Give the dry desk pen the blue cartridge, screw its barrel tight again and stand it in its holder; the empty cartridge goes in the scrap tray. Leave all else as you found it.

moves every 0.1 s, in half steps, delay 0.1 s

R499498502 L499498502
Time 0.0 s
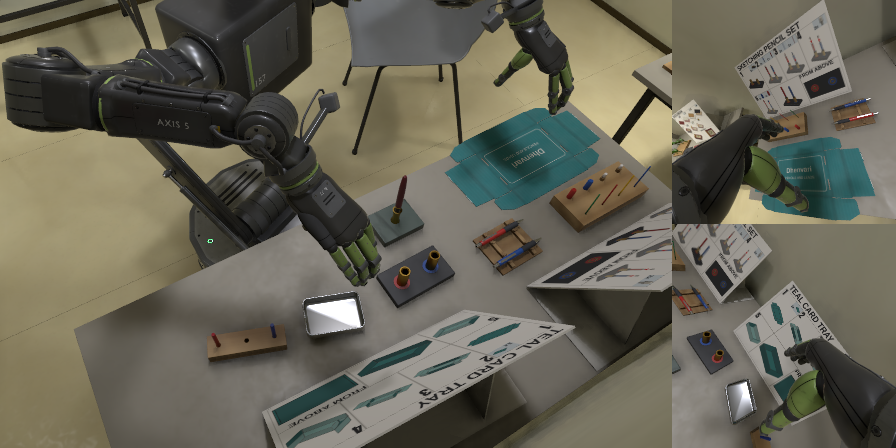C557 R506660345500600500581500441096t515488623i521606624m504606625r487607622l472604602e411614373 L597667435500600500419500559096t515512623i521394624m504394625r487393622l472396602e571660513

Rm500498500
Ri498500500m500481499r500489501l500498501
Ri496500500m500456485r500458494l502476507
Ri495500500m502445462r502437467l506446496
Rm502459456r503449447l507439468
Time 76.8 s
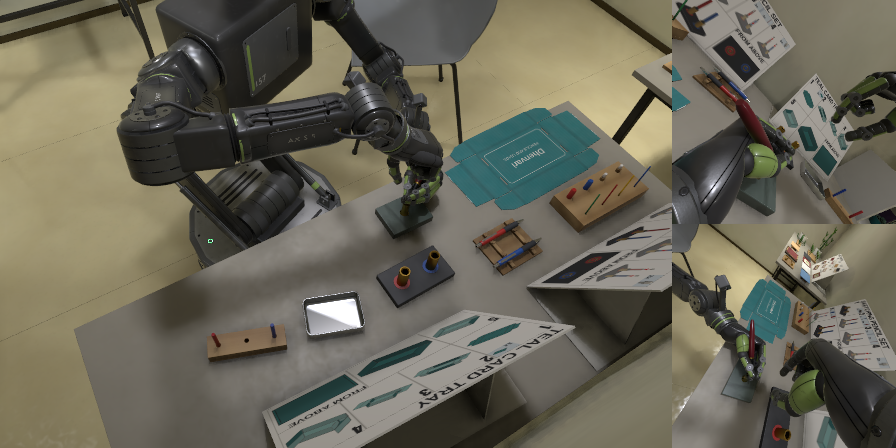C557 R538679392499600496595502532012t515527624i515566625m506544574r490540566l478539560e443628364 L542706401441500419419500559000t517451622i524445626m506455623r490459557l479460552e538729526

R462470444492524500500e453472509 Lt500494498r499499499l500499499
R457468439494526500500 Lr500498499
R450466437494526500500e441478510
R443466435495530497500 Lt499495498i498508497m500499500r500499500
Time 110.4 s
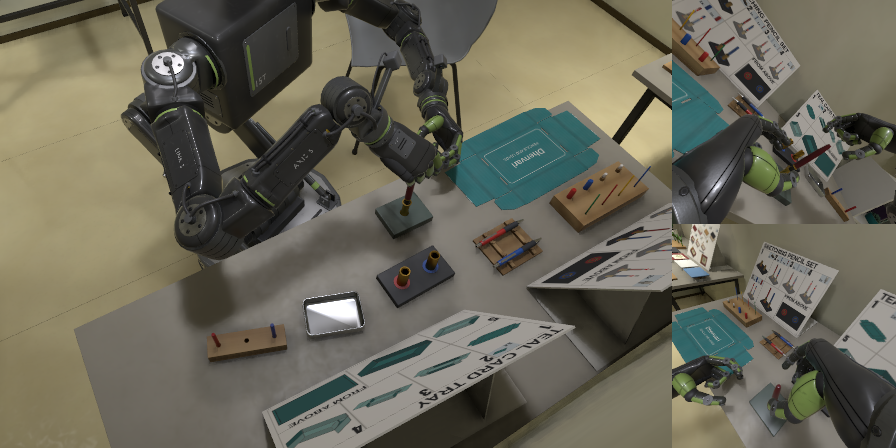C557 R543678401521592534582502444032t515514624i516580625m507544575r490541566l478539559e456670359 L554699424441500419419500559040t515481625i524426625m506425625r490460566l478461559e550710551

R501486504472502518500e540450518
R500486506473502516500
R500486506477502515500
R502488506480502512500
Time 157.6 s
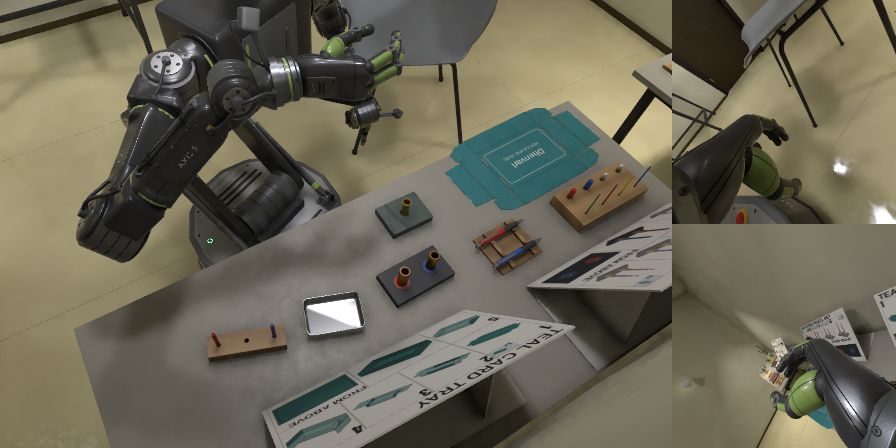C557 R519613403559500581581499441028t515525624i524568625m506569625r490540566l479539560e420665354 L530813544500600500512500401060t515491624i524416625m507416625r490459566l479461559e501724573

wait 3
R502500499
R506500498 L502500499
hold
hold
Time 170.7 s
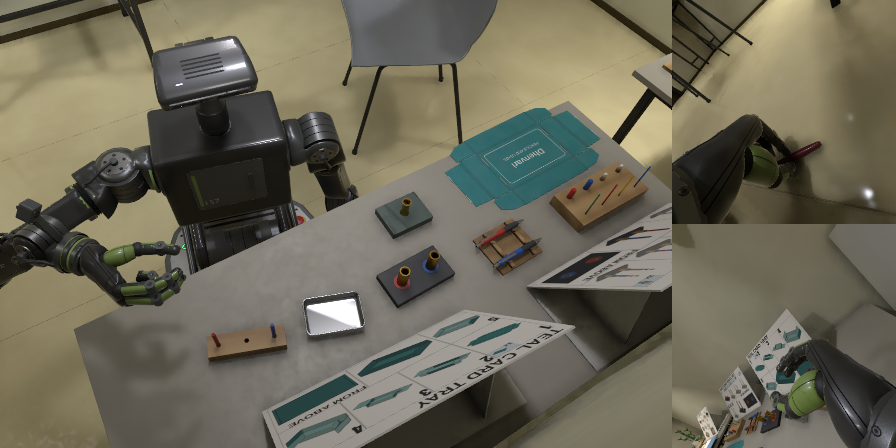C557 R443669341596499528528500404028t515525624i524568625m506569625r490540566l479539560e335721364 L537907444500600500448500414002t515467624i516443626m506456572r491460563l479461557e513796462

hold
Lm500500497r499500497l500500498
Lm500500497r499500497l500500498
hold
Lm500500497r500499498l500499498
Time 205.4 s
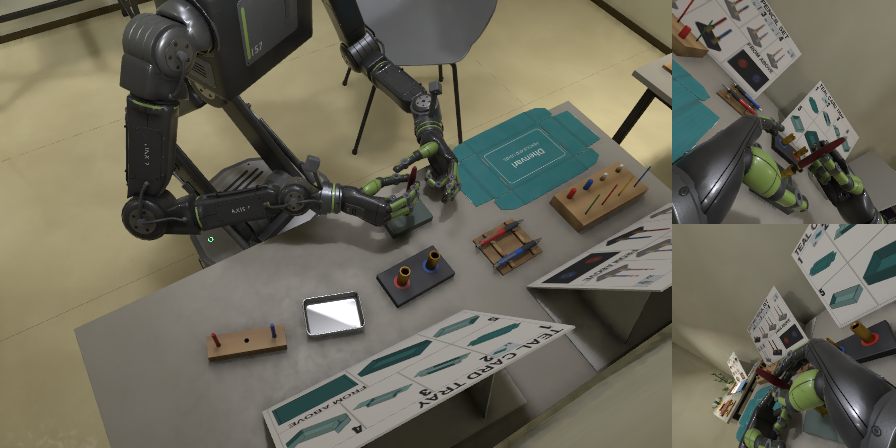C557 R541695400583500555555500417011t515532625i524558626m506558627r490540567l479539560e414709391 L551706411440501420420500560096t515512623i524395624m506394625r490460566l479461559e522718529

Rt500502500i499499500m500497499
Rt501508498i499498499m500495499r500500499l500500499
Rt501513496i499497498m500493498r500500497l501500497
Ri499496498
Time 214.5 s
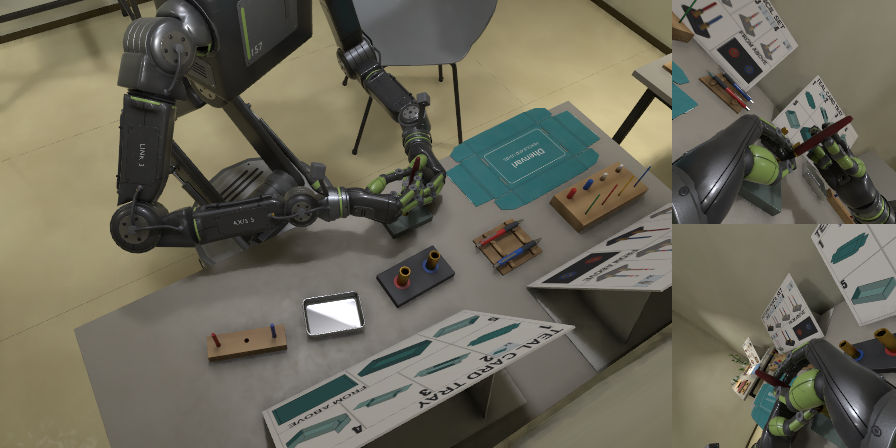C557 R542689401569499572572500431007t514534624i524555625m506556625r489543557l478542552e417696375 L544707403441500419419500559004t515463624i524444625m507443625r490457557l478458552e520719523

R502498493499466502500 L499498502
R500498494500478500500
hold
hold
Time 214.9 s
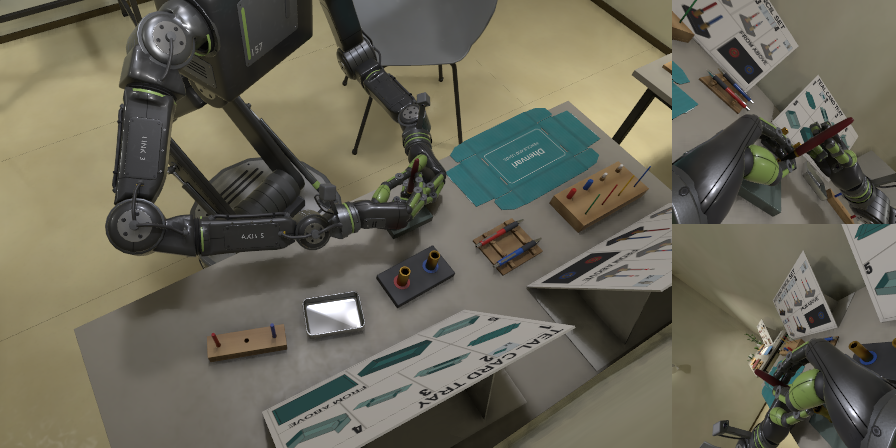C557 R542690399553499585585500447000t515543622i523551624m507550623r490543556l478542551e422679364 L544707403441499419419500559004t515463624i525444625m507443625r490457556l478458551e520719523

R499496504498500501500i497489496m499491496
R501498502t503521490
R501498502500500500500t499497503i500499502m499501503r500497510l501497509
Ri501499501
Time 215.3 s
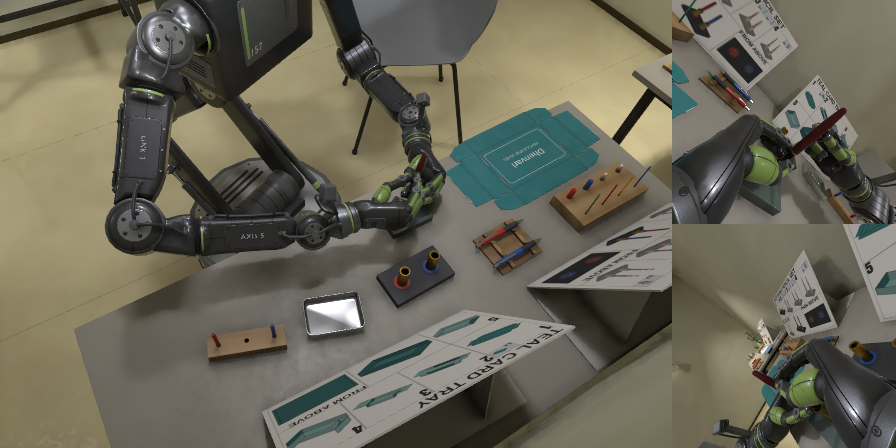C557 R542690399553500585585500447000t516544622i523552624m508549623r490543556l478542551e423679363 L544707403441499419419500559004t516462624i525444625m507443625r490457556l478458551e520719523

Rt499499501i500499500m498500501
Rt501514495i498492497m499494497r500501500l500501500
R499498502t502525488i497487494m499488493r500500497l501500497
Rt503526487i497486494r500500497l501501497 Lt502485494i497508497m499507497r500499499
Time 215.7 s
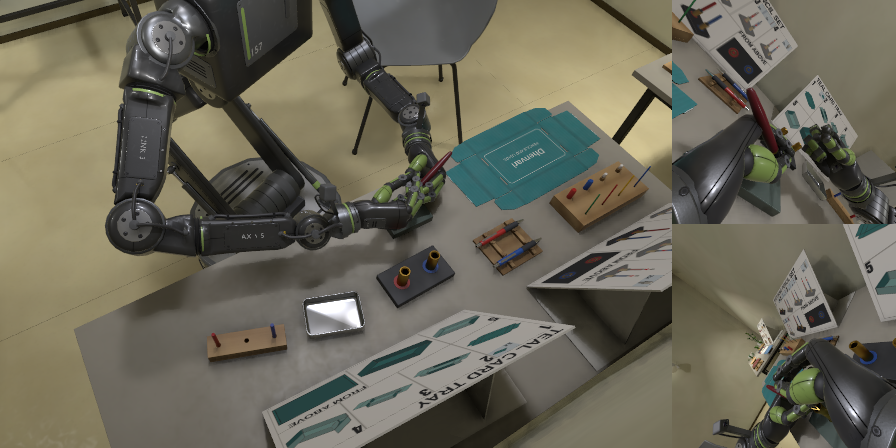C557 R542690400553499585585500447000t516543624i523551626m506549625r490540565l478539559e423679363 L544706403441499419419500559000t516453621i524448624m506448623r490457556l478458551e520719523

Rt502520491i497489495m500491495r500500497l501501497 Lt501493498i498504499m499503499r499499498l500499499
Rt502514493i495491496m501496497r500500497l501500498 L501498502t500499500i499502499m499500500
Rt501509496i495493497r500500497l500500498 Lt500498500m500501500
Rm500500501r500500497l500500498 L499498502i499504499l501500501
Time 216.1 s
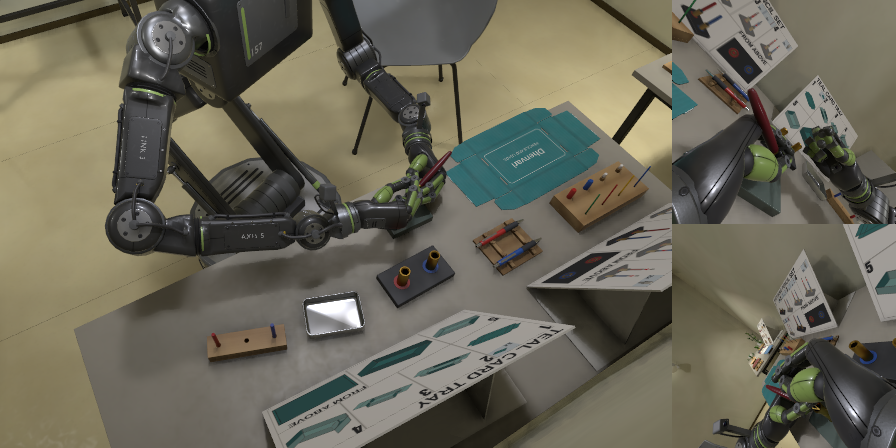C557 R542690400553500585585500447000t516554620i524549625m505541619r490540561l479540555e423679363 L544706403441499419419500559000t515455622i523447625m506447624r489456555l477457550e520719523

Ri497491496m500500501l500500498 Lm500502499r500500501l501501501
Rt502509495r500501497l500501498 Lt501496498
Rt502505497i498493497m500502502l500501498 Lt500497499m500502499
Rt502504498 Lt500498499i500503499
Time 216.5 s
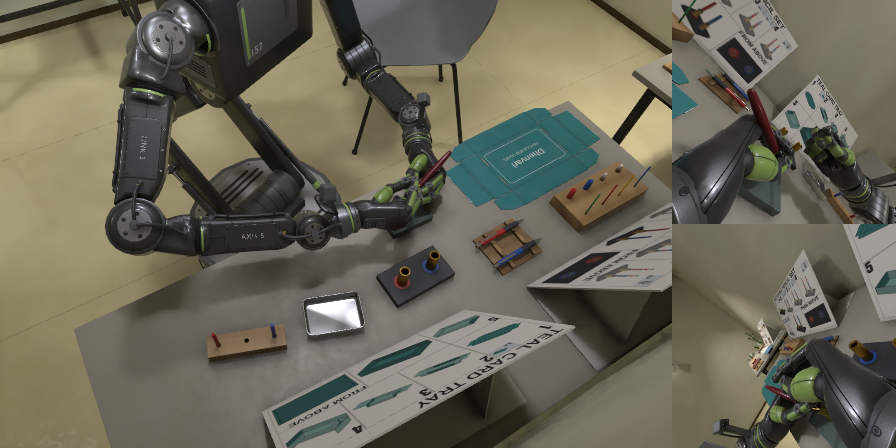C557 R542690400553500585585500447000t515554620i524549625m505540619r490541558l479540552e423679363 L544706403441499419419500559000t515455622i523447625m506447624r489457556l478458551e520719523

Rt501503499i498495498m500503503r499501499l500501499 Lm500501500
Rt501502499 Lt500498500i500502499r500501501l500500501
Rm501504503r500502499
Rt501501499i498497498m500503502 Lr500501501
Rt500491503i500507502m500500498r500501500 Ll501501501
Rt500476507i500527505m500494481r500499502l500500501 Li499503499m500502499r500500501
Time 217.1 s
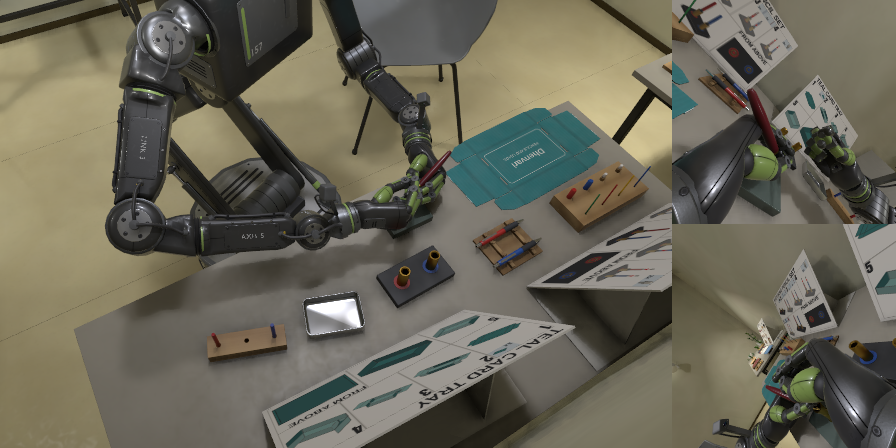C557 R542690400553500585585500447000t515553620i524550625m505540619r490543556l478542551e423679363 L544706403441499419419500559000t515455623i524447625m506447624r490458557l478458552e520719523

Rt498452507i496543503m500497464r500499504l501498502
Rt497443503i492545498m500502462r500498507l501498505
Rt499465499i494527496m501507477r500499505l501498507
Rt501476495i494516495
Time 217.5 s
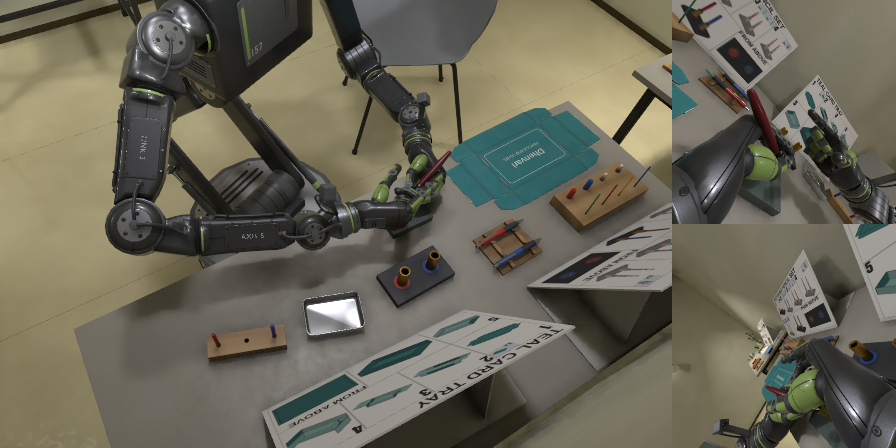C557 R542690400553500585585500447047t513504627i519595627m505538581r490541561l479539555e423679363 L544706403441499419419500559000t515456623i524447625m506447624r490458558l478459552e520719523

Rm501503497r500500502
Rm500502497r500500502
R501496504498500501500t500512501i499491501r500500503l500500501
R502494506493502506500t500517501i500488500m500501499
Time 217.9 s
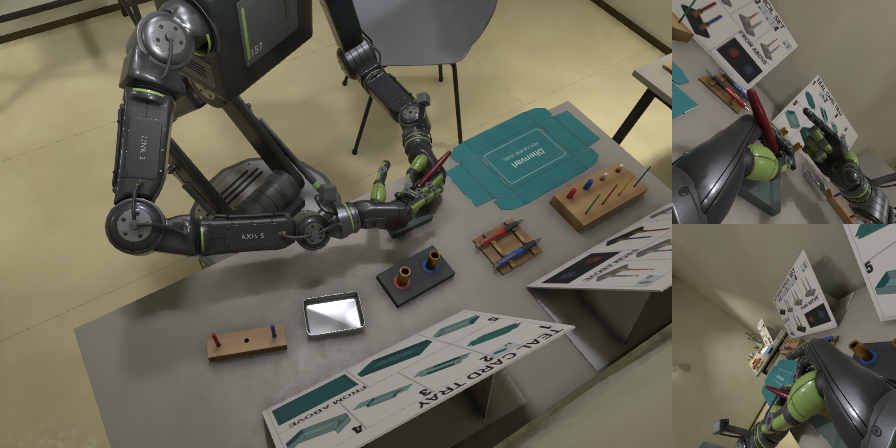C557 R542690400553500585585500447068t515489623i515602625m506543575r490540564l479539559e423679363 L544706403441499419419500559000t515456623i524447625m506447624r490458558l478459552e520719523

R504490507488502509500t500516501i500491500
R505488509485502512500t500512500i500496498
R507486511483504515500t500514500i500492499 Ll500500501
R508484512481504515500t500514500i500489500
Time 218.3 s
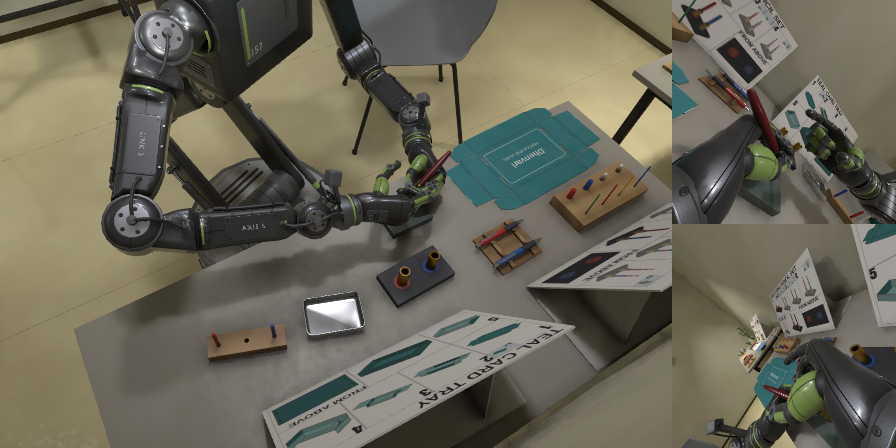C557 R543688401554511583584502445042t515509624i515589625m506544574r490541566l479539560e424673361 L544706403441499419419500559000t515456623i524447625m506447624r490458558l478459552e520719523

R508482514479504516500t500511500i500488500
R509482516478506518500t500509500i500488500
R509482518475506521500t500507500i500488500 Ll501500500
R512484522473506522500t500501500i500496500m500500499r500500499
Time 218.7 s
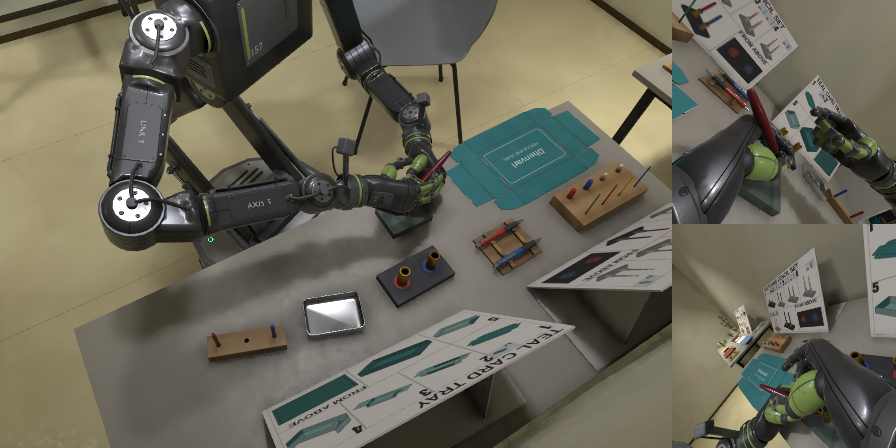C557 R545686403555531578581504441021t515523624i515574625m506544574r490541566l479539560e428660357 L544706403441499419419500559000t515456623i524447625m506447624r490458558l478459553e520719523

R514486521473506522500t500499500i500497500m501500500r500499500
R516486522473506524500t500501499i500496499m501500500 Lr500501501
R518488522471506524500t501507498i501491498m500500499r500500499l500500498e562408514
R518494522469506525500t500501500i500499500m499500500r500501500l500500499
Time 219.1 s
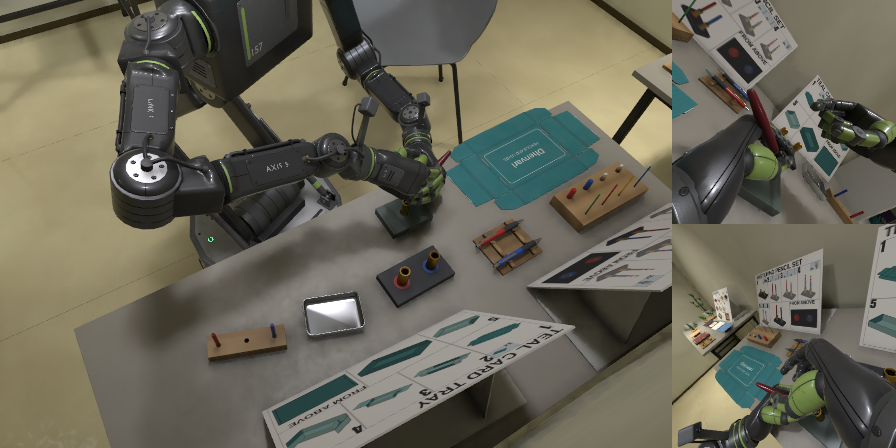C557 R548684407551555566577505437016t515525624i515568625m507544574r490540566l479539560e438641356 L544706403441499419419500559000t515456623i524447625m506447624r490458559l479459553e520719523

R516496522469506525500t500504500i500497500m499500499r500501499
R516498522471506524500t500497501i500502501m500500501r500500501l500500501
R518502522471506524500t500504499i500495499m500500499r500500499l500501500e570432543
R518502522471506522500t500498500i500502500m500500501r500500501l500500501
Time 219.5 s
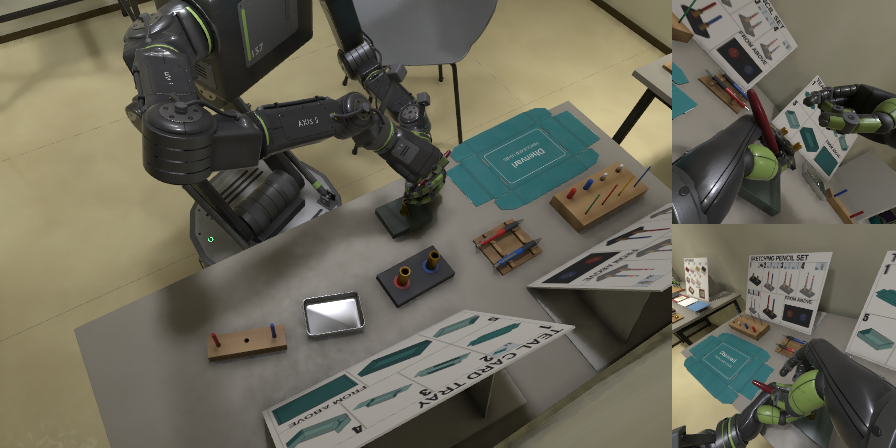C557 R552685411541577549573505432012t515527624i516566625m506543574r490540566l479539559e453624362 L544706403441499419419500559000t515456623i524447625m506447624r490459559l479459553e520720524

R518502522471506522500
R516504521473506524500t500498501
R516502521475506521500e560458562
R515504519474506519500
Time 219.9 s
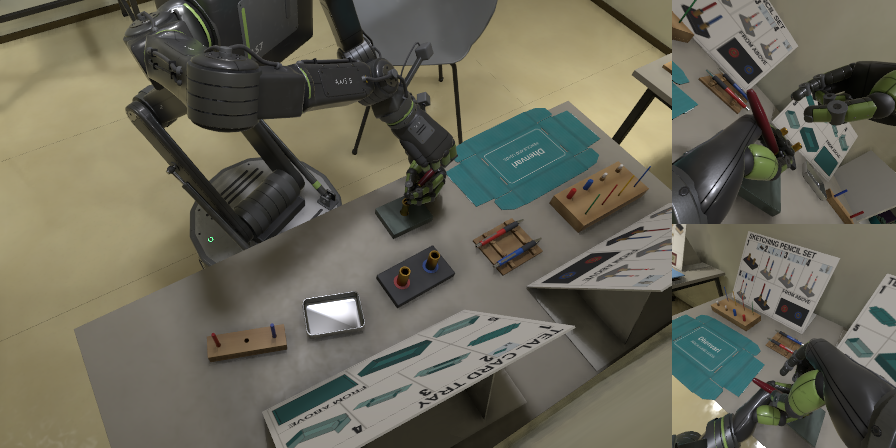C557 R556687414528591530569503428014t515526624i516567625m506543574r490541566l479539560e467613374 L544706403441499419419500559000t515456623i524447625m506447624r490459559l479459553e520719523

R513506517478504516500i499500500e546496541
R508508514488502509500
R506512509e518522504
R505510503500500500500e511526493
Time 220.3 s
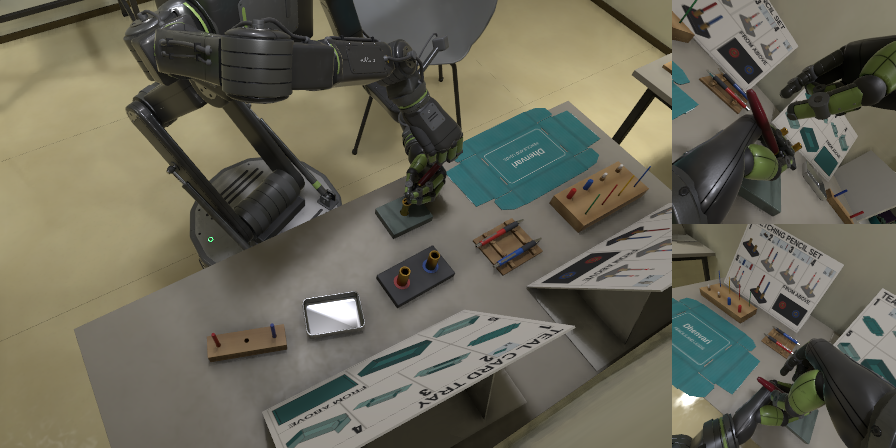C557 R558689417519597517567500426014t515526624i515567625m506543574r490541566l479539560e477610383 L544706403441499419419500559000t515456623i524447625m506447624r490459559l479459553e520719523

R501510502e506526490
R501508502
R500508500e504520493
hold
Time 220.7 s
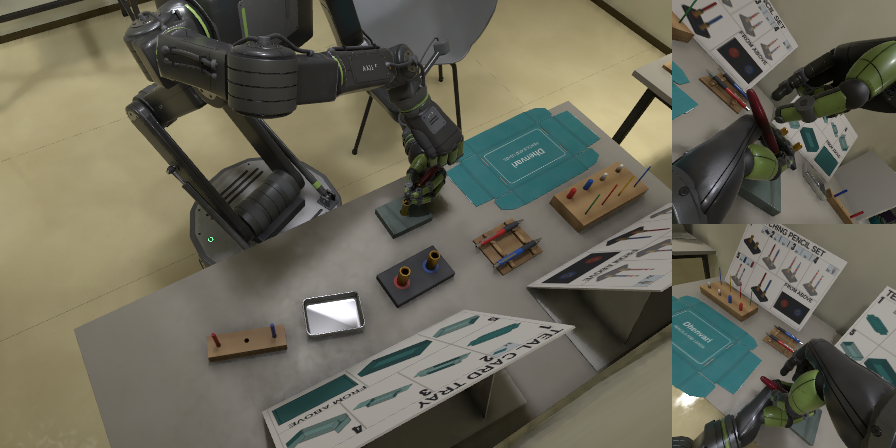C557 R559691417519597517567500426014t515526624i515567625m506543574r490541566l479539560e479615382 L544706403441499419419500559000t515456623i524447625m506447624r490459559l479459553e520719524

hold
hold
hold
hold
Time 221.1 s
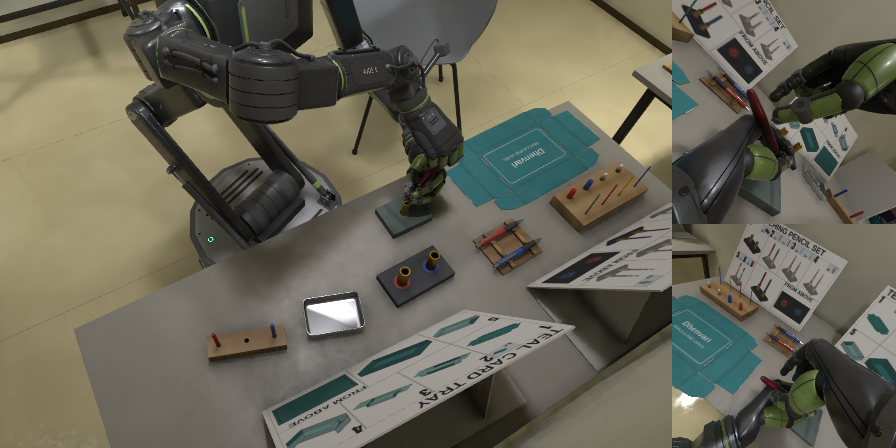C557 R559692417519597517567500426014t515526624i515567625m506543574r490541566l479539560e479617381 L544706403441499419419500559000t515456623i524447625m506447624r490459559l479459553e520719523

hold
hold
R496498501
hold
hold
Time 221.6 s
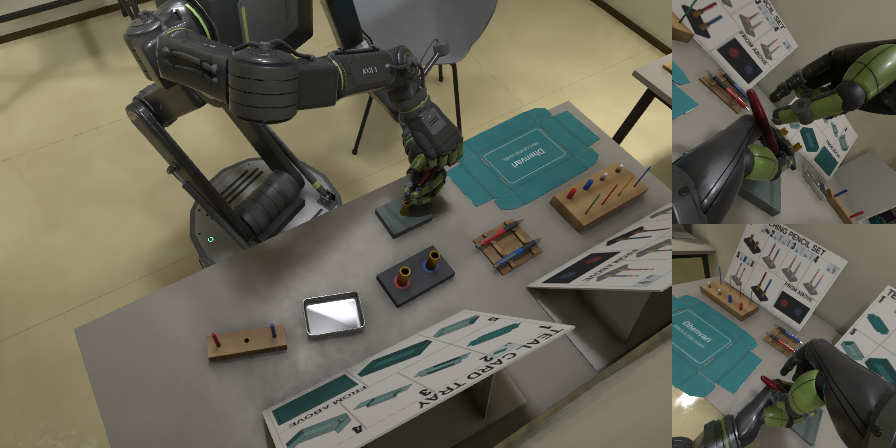C557 R559692417519597517567500426014t515526624i515567625m506543574r490541566l479539560e479617381 L544706403441499419419500559000t515456623i524447625m506447624r490459559l479459553e520719523

Rt500502500i500498500
Rt500504499r500500499
R501502502t500502500i500499500r500499500
R501506504t500503499i500498499
R501510504t500500501i500499500
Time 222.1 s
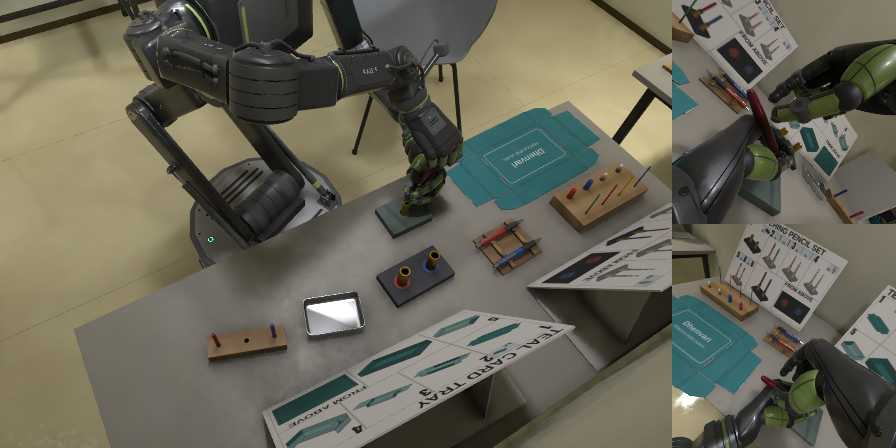C557 R559692418519597517567500426010t515529624i515566625m506543574r490540566l479539560e479617381 L544706403441499419419500559000t515456623i524447625m506447624r490459559l479459553e520719523

R501508502t500502500i500497500r500500499
R501508502t500507499i501493499m500500497r500500498l500500498
R501508502t500499500i500500501m500501500r500501500l501500500
R501510502m500500501l500500501
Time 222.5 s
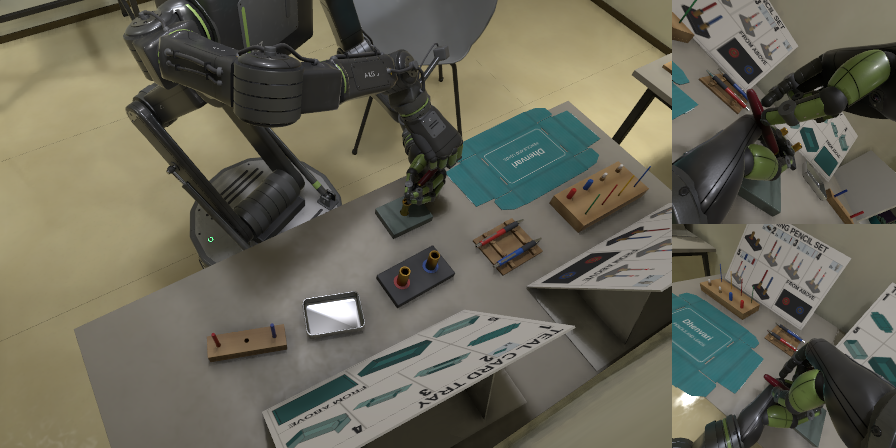C557 R560695418519597517567500426004t515533624i516561624m506543573r490540565l479539559e480618381 L544706403441499419419500559000t515456623i524447625m506447624r490459559l479459553e520719523

R501510502i499504501l500500501
R501508502
R501504502
hold
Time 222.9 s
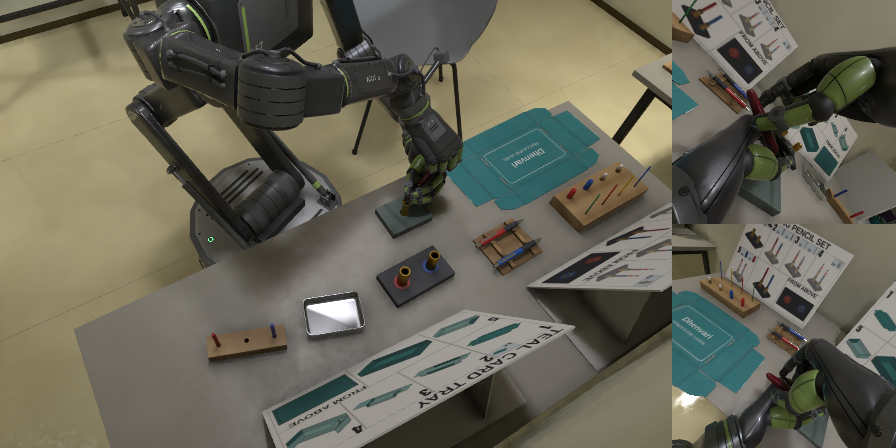C557 R560697418519597517567500426010t515529624i515565626m506543574r490541566l479539560e481620381 L544706403441499419419500559000t515456623i524447625m506447624r490459559l479459553e520719523

hold
Rt500503500i500497500
Rt500505500i501494500
Rt500505500
Rt500505500i501494500
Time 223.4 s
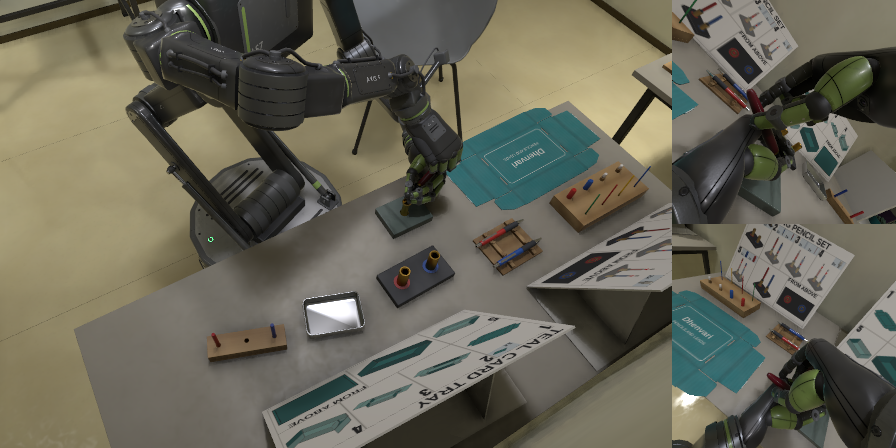C557 R560697418519597517567500426005t515532624i516561626m506543575r490541566l479539560e482620382 L544706403441499419419500559000t515456623i524447625m506447624r490459559l479459553e520719523

Rt500505500i501494500
Rt500501499i500498499
Rt500505498i500494498m500500499r500500499l500500499
Rt501509496i501491496m500500497r500500497l501500497
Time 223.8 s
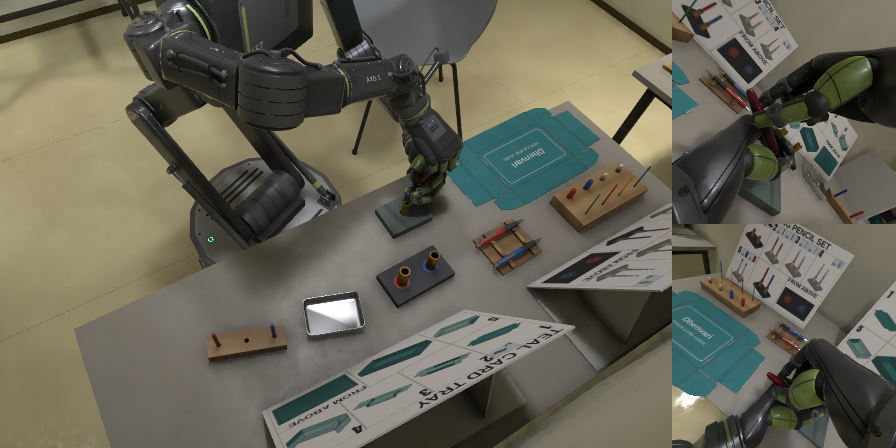C557 R560697418519597517567500426002t515533625i516558626m506543574r490541566l479539560e482620382 L544706403441499419419500559000t515456623i524447625m506447624r490459559l479459553e520719523

Rt501510497
Rm500500497r500500497l501500497
Rm500500497r500500497l500500497
Rm500500497
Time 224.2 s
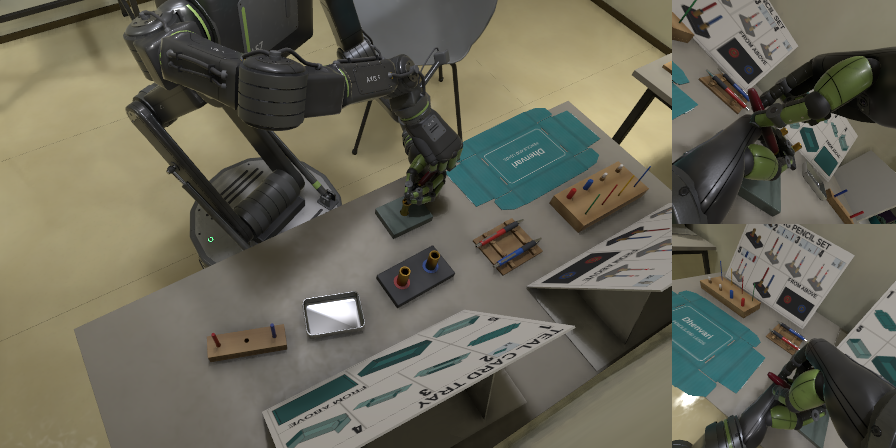C557 R560697418519597517567500426001t515534624i516557625m506544571r490540563l479539556e482620382 L544706403441499419419500559000t515456623i524447625m506447624r490459559l479459553e520719523

Rm500500497r500500497l500500498
Rm500500497r500500497l500501498
hold
Rm500500497r499501497l500501498
hold
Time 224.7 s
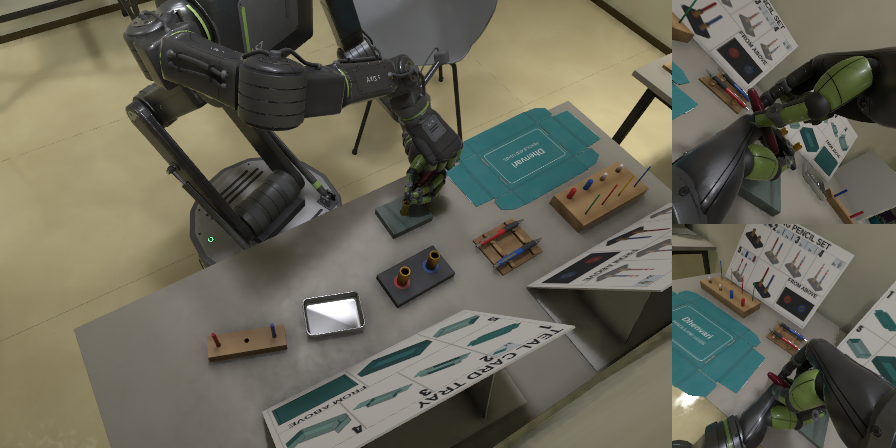C557 R560697418519597517567500426001t515534624i516557625m506544567r490541558l479540553e482620382 L544706403441499419419500559000t515456623i524447625m506447624r490459559l479459553e520719523

Rm500500497l500501499
hold
Rm500501498r500502499l500501499 Lt500501500i499500500m500499500l500500501
Lt500512501i501491501m500490501r500500502l500500503
Lt500522501i501482500m500486500r500500504l500501503
Lt500523501i500485500m500481501r500501503
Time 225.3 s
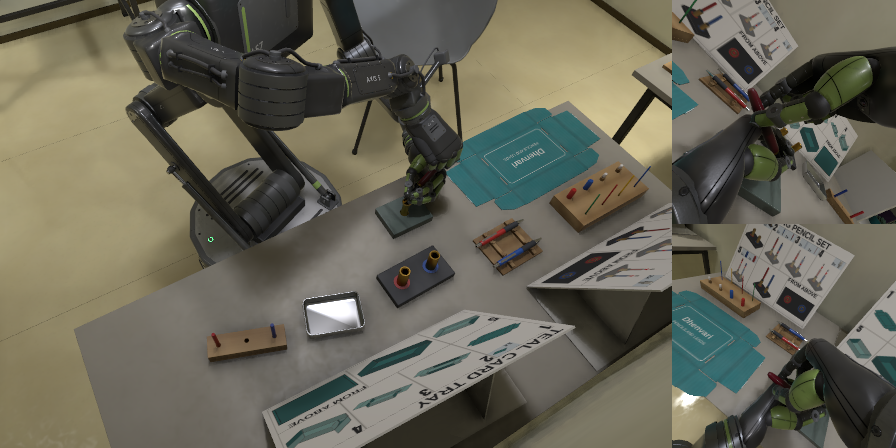C557 R560697418519597517567500426002t515534624i516557625m507545563r490543556l478541551e482620382 L544706403441499419419500559000t515458624i523445625m506445625r490459560l478459554e520719524

Li500487500r500500502l500500502
Lr500500502l500500502
Lt500502500i500496500r500500502
Lr500500502l500500502
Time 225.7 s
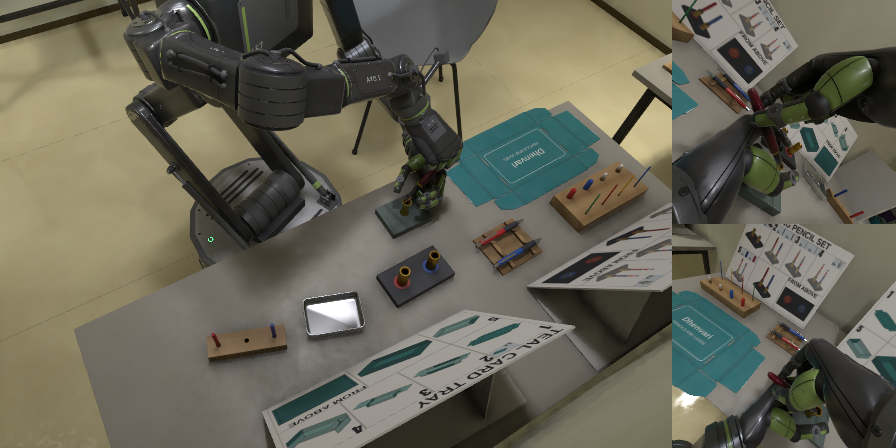C557 R560697418519597517567500426002t515534624i516557625m507545563r490543556l478542551e482620382 L544706403441499419419500559038t515480625i524427626m506426626r490459563l478460557e520719524

hold
Lr500501502l501501501
Lr500501501l501501501
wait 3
R498496501
R498494501
R498490501
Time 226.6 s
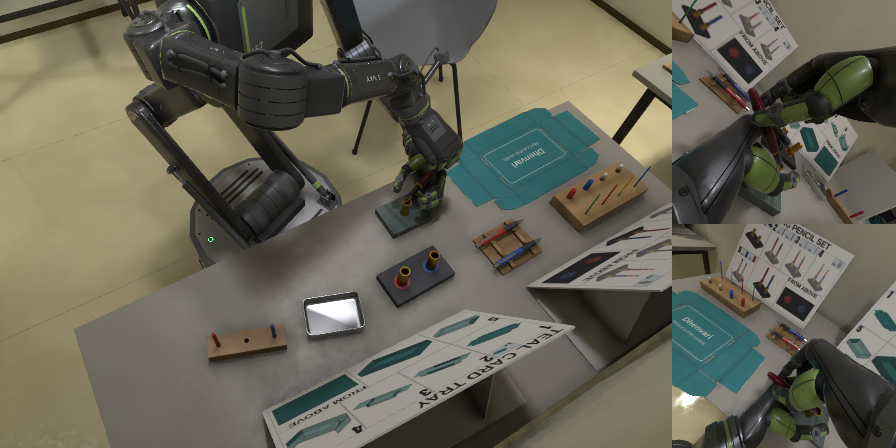C557 R560697418519597517567500426002t515534624i516557625m507545563r490543556l478542551e482620382 L544706403441499419419500559040t515481625i524426625m506426626r490460566l479461560e520719524

R499486502
R501482502
R501480502
R501476502
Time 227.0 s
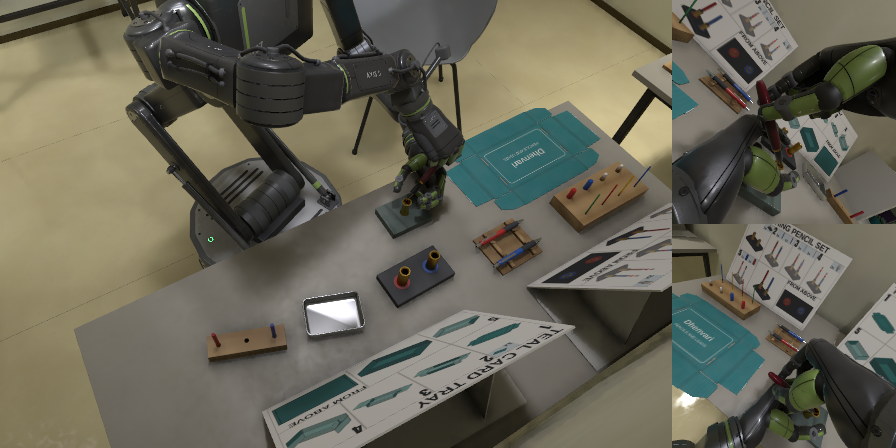C557 R561694419519597517567500426002t515534624i516557625m507545563r490543556l478542551e481619382 L544706403441499419419500559040t515481625i524426625m506426626r490460566l479461560e520719523

R501472504
R501472502e495482503
R500472500503500497500
R495474495508500492500
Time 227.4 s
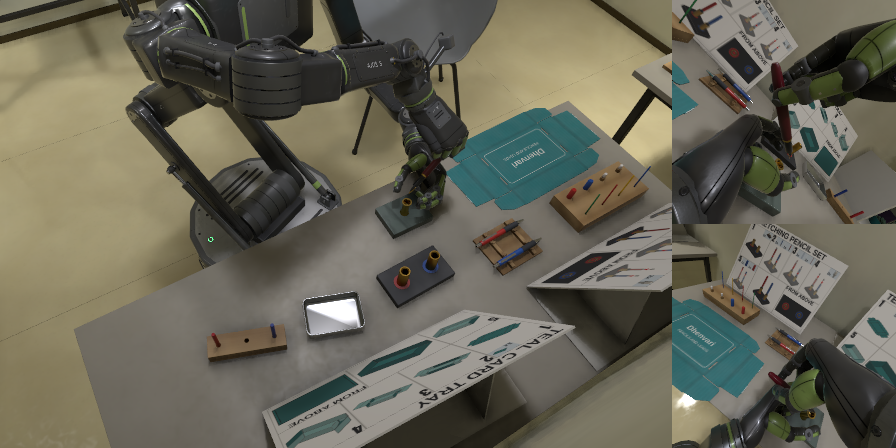C557 R561689419519596518567500426002t515534624i516557625m507545563r490543556l478542551e480616382 L544706403441499419419500559040t515481625i524426625m506426626r490460566l479461560e520719523

R489474491513500486500
R484474488516500483500 L498498501
R484476486516500481500 L499498502
R484478488516500481500 L501498504
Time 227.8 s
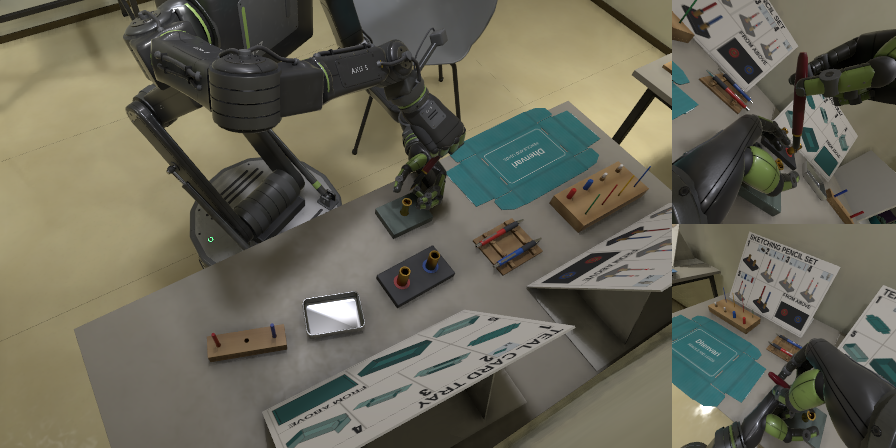C557 R559683417530592527567500426002t515534624i516557625m507545563r490543556l478542551e474616376 L544706403441499419419500559040t515481625i524426625m506426626r490460566l479461560e520719524

R484480488516500483500e458512468 L503498505
R484482486516500483500 L504498507
R481482484518500481500 L503496510
R479484485518500481500 L501496510
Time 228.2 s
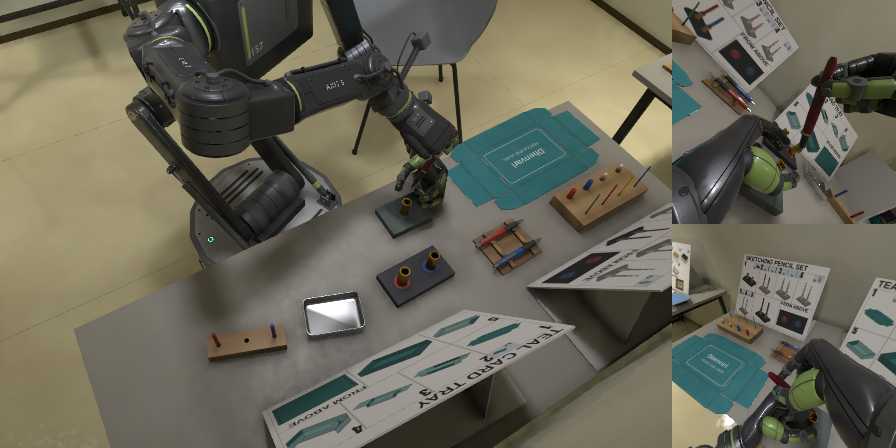C557 R557679414542583538567500426002t515534624i516557625m507545563r490543556l478542551e464619369 L545706404441499419419500559040t515481625i524426625m506426626r490460566l479461560e520719524

R479486483518500481500 L502498508
R480488480518500481500 L506498509
R480490480518500481500e448536475 L509500510
R481492482518500481500 L509500510
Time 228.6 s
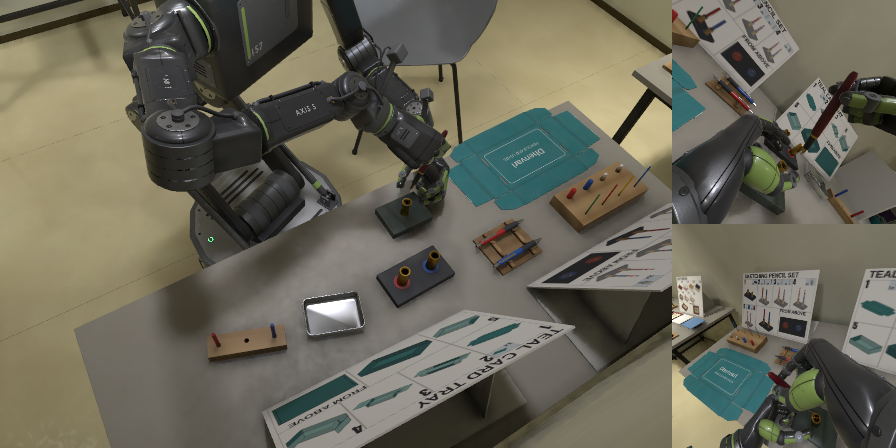C557 R553676410553570548567500426002t515534624i516557625m507545563r490543556l478542551e453627361 L546706406441500419419500559040t515481625i524426625m506426626r490460566l479461560e520718526

R480496480519500478500 L507498511
R478498481519500478500 L506494509
R478500481518500481500 L505496509
R478500481518500481500 L505496509
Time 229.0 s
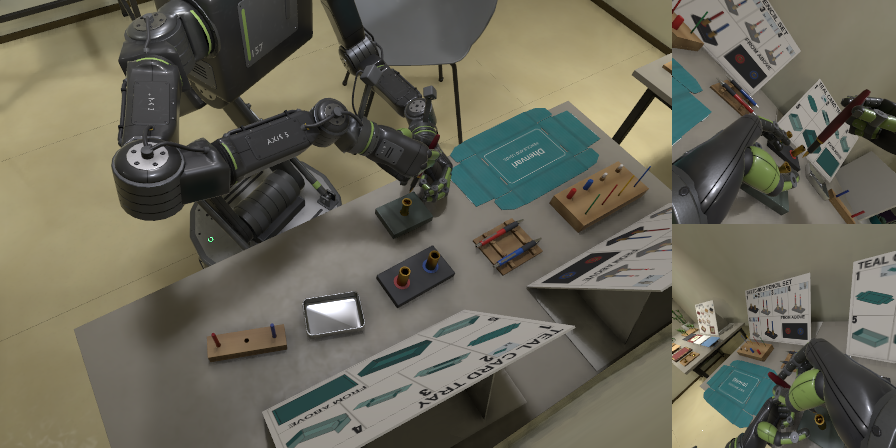C557 R549675406563553557567500426002t515534624i516557625m507545563r490543556l478542551e441637357 L548706408441500419419500559040t515481625i524426625m506426626r490460566l479461560e521719527

R478504479520500480500 L505498511
R481506482516500481500 L505496511
R482506486514500484500e457562503 L505496511
R485504490513500486500 L505498509
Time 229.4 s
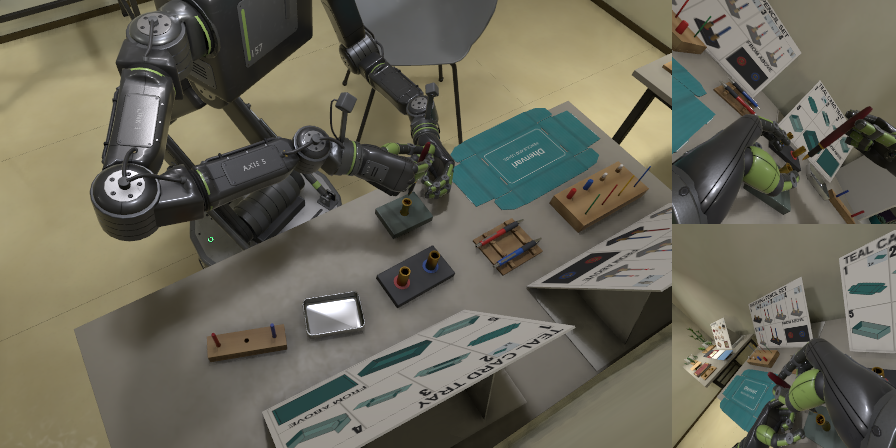C557 R545675402569537562567500426001t515534624i516557625m507545563r490543556l478542551e430649355 L549706410441499419419500559040t515481625i524426625m506426626r490460566l479461560e522719528

R489504489509500489500 L504500507
R492502492508500492500e477536508 L504500507
R493502496506500492500 L504498507
R495502497 L501496504499502498500
